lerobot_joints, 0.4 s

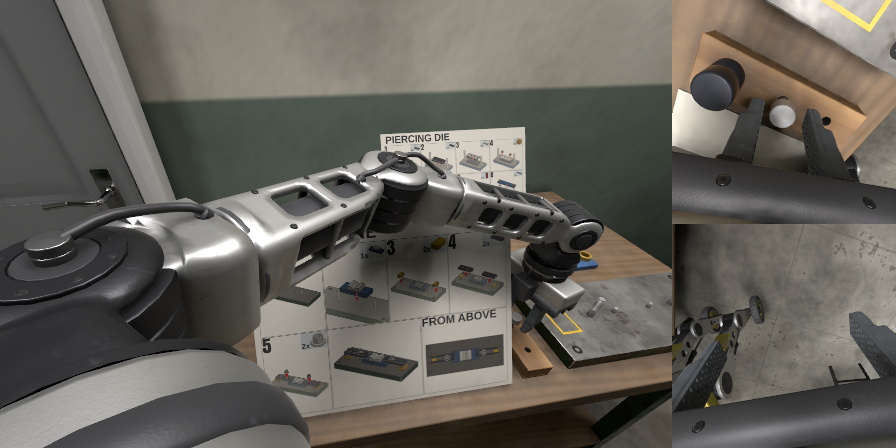R joints 101 -7 62 102 72 115 78, 305 -461 369, 0 0 -100, 0 -100 0, 110. L joints 82 15 -101 52 92 -75 22, 574 130 61, 0 0 -100, -26 -97 0, 35. Torso joints 481. Base. Head 52 36. Camera 94 69 521, 50 64 -58, 79 -62 0
{"right_j1.pos": 100.9, "right_j2.pos": -6.9, "right_j3.pos": 62.5, "right_j4.pos": 102.2, "right_j5.pos": 71.8, "right_j6.pos": 115.0, "right_j7.pos": 77.9, "right_grip.pos": 100, "left_j1.pos": 82.4, "left_j2.pos": 15.3, "left_j3.pos": -101.0, "left_j4.pos": 51.8, "left_j5.pos": 92.3, "left_j6.pos": -75.2, "left_j7.pos": 21.8, "left_grip.pos": 32, "t1.pos": 481.3, "forward.pos": 0.0, "left.pos": 0.0, "turn_left.pos": 0.0, "pan.pos": 51.8, "tilt.pos": 35.6}

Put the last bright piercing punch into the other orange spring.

{"right_j1.pos": 100.9, "right_j2.pos": -6.8, "right_j3.pos": 62.5, "right_j4.pos": 102.2, "right_j5.pos": 71.8, "right_j6.pos": 115.0, "right_j7.pos": 77.9, "right_grip.pos": 100, "left_j1.pos": 82.5, "left_j2.pos": 15.3, "left_j3.pos": -101.0, "left_j4.pos": 51.9, "left_j5.pos": 92.3, "left_j6.pos": -75.3, "left_j7.pos": 21.8, "left_grip.pos": 0, "t1.pos": 481.3, "forward.pos": 0.0, "left.pos": 0.0, "turn_left.pos": 0.0, "pan.pos": 51.7, "tilt.pos": 35.6}
